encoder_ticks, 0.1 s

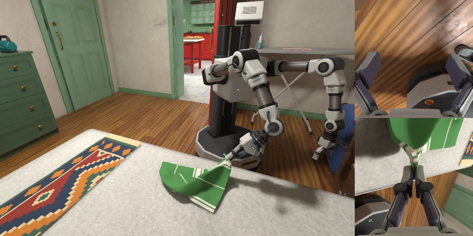R joints 118 4 76 -46 -69 50, 583 -423 611, -30 -63 -72, -31 -65 70, 3. L joints 107 0 90 0 -17 0, 563 248 407, 0 0 -100, 0 -100 0, 96. Torso joints 325. Camera 1101 -828 1122, -85 29 -45, 33 94 -3
3389,2098,2917,1522,1259,2618,3,3265,2047,3069,2044,1855,2053,96,325

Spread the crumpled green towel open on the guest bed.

3362,2080,2950,1528,1284,2675,0,3265,2047,3069,2045,1855,2052,96,325
